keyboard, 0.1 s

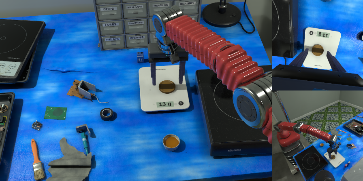R 59 978 946, -1 100 6, -100 0 -4, 83. Camera 1036, -4 73 68, 100 5 0

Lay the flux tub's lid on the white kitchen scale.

> d3 r17 s6
